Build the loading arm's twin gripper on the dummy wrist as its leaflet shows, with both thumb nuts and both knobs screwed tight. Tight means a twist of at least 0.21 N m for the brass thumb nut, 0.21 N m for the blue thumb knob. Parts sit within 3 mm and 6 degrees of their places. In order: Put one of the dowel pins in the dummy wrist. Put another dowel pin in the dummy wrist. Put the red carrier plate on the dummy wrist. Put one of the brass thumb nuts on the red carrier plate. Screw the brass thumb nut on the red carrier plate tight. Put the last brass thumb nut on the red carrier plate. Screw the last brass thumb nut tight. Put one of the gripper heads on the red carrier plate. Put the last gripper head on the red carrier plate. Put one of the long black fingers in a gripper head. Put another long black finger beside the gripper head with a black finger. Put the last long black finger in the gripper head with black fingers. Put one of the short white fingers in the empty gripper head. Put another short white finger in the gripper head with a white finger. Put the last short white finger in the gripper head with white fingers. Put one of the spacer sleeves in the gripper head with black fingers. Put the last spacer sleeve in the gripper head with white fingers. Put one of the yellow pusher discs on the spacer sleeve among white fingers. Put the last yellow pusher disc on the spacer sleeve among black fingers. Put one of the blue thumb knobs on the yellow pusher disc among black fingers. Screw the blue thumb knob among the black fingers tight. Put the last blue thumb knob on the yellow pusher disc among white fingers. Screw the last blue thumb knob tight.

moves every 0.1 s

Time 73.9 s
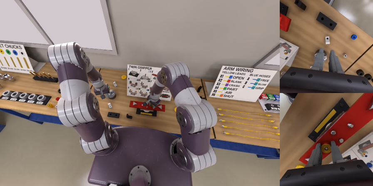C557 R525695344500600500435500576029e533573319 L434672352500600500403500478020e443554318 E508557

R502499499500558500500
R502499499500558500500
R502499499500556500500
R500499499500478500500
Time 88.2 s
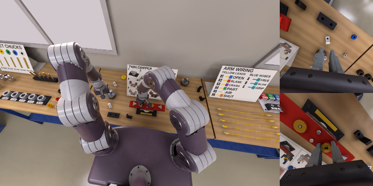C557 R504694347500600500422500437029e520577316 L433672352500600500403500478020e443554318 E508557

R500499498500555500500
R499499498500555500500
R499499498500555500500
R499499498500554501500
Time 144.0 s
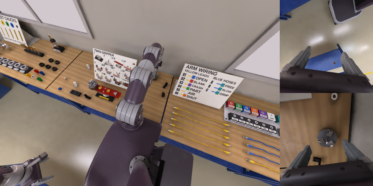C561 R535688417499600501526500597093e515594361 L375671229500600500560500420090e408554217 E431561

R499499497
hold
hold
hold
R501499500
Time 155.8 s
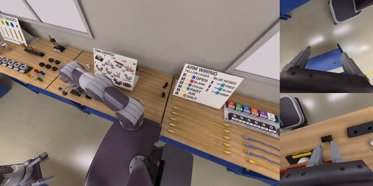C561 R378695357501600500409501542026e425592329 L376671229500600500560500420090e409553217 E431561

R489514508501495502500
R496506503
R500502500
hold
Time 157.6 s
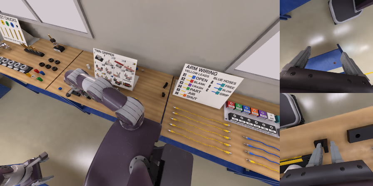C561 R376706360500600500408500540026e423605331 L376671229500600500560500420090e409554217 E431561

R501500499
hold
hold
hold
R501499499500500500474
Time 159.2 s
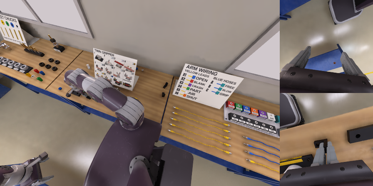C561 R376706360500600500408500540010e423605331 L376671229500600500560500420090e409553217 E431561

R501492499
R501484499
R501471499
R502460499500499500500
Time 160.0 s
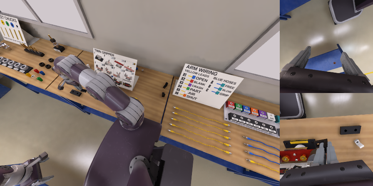C561 R377676362499600501402499518010e427583329 L376671229500600500560500420090e409554217 E431561

R510457509499465499500
R510466510499463499500
R511481510500462500500
R511493510500463500500
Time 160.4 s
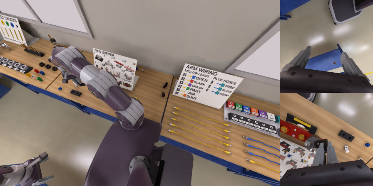C561 R382664366499600500407499463010e431574330 L376671229500600500560500420090e409554217 E431561

R509506508500469499500
R506513507501476500500
R504514504501485500500
R503510501500494500500
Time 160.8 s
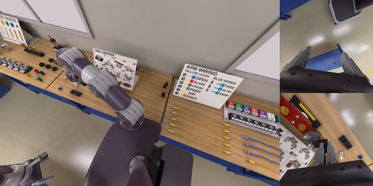C561 R384670369500600500423500437010e432577332 L376671229500600500560500420090e409554217 E431561

R501504499500498500500
hold
hold
hold
R502500499
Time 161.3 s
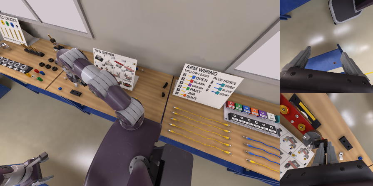C561 R384671369500600500423500436010e431578333 L376671229500600500560500420090e409554217 E431561

R502502500500501500500
R502503500
R501502500
R501502499
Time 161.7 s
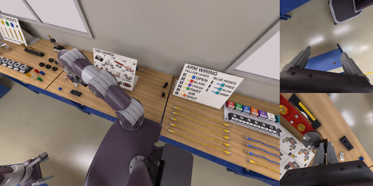C561 R384672369500600500423500437010e431579333 L376671229500600500560500420090e409554217 E431561

R501502499
R501502499
R502503499
R501504499
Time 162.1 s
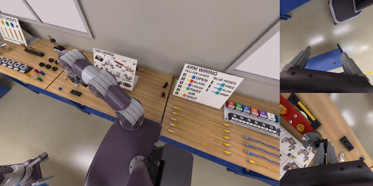C561 R384674369500600500423500436010e431580333 L376671229500600500560500420090e409554217 E431561

R501504498
R501504498
R501503499
R502501499
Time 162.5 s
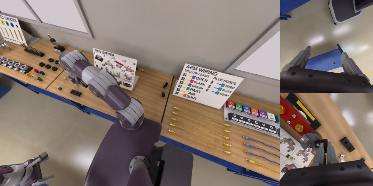C561 R384676369500600500423500436010e431581333 L376671229500600500560500420090e409554217 E431561

R502500499
R501500499
R501500499
hold
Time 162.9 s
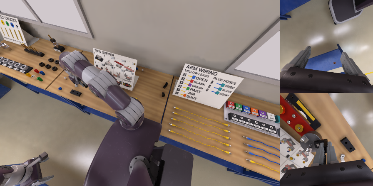C561 R384677369500600500423500436010e430582334 L376671229500600500560500420090e409554218 E431561

hold
R501499499500500500515
R501498499500500500508
hold
R501498499
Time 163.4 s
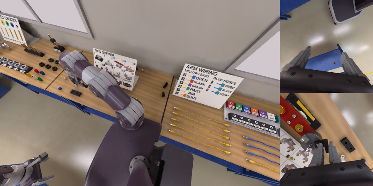C561 R384677369500600500423500436018e431581334 L376671229500600500560500420090e409554217 E431561

hold
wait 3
R501493499
R501485499
R503475499500501500500
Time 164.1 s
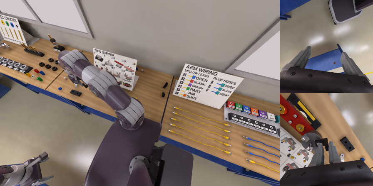C561 R384674369500600500423500436018e431579333 L376671229500600500560500420090e409554217 E431561

R507469498500503500508
R518471498500507500500e512471497 Le500501500
R530479498500511500500
R544488498500517500500
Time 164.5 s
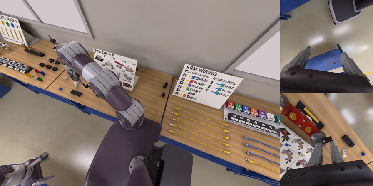C561 R391664369499600500417500444026e437568332 L376672229500600500560500420090e409555217 E431561

R556496497499522500500
R564498497499526499500
R566499497500527499500
R568500497500527499500
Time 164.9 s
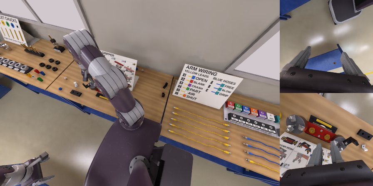C561 R416663368499600500403499478026e451557331 L376672229500600500560500420090e409555217 E431561

R567500496499527499500
R567500496499527499500
R567500496500527499500
R568500496500527499500
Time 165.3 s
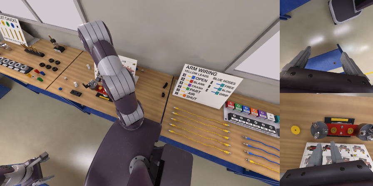C561 R445663367498600500402498518026e466550330 L375672229500600500560500420090e409555217 E431561

R568499496500527499500
R568499496500527498500
R568499496499527498500
R566499497499526499500
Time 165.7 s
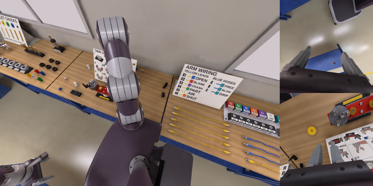C561 R473663366499600500416499554026e481546330 L375672229500600500560500420090e408555218 E431561

R567500496500527499500
R568502495500527498500
R568505495500527498500
R567514496500527498500
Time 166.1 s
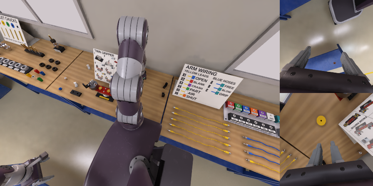C561 R501664365498600500444499583026e496547330 L375672229500600500560500420090e408555218 E431561

R567524497500526498500
R567535497499527498500
R567542498500527499500
R565546497500526499500
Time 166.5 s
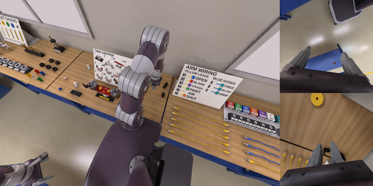C561 R529678364498600500481500598026e515558336 L375672229500600500560500420090e408555217 E431561

R562546495500524498500
R550540495500520498500
R537534496500515498500
R522524498501509498500
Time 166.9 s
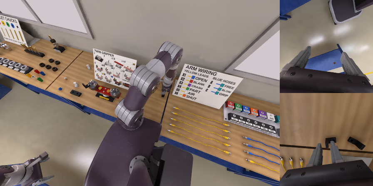C561 R550696362498600499511501599026e531576339 L375672229500600500560500420090e408555217 E431561

R509514499501504498500
R503506499
hold
R500500499
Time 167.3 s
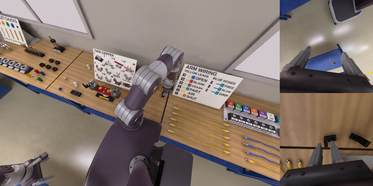C561 R553699362499600500514500599026e533579340 L375672229500600500560500420090e408555217 E431561

hold
hold
hold
R499500499
R498500499
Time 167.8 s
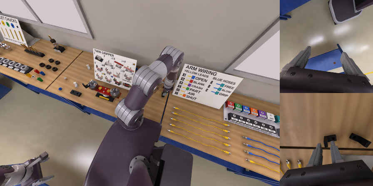C561 R553700362500600500514500599026e533579340 L375672229500600500560500420090e408555217 E431561

hold
hold
hold
R500502499
R500507498
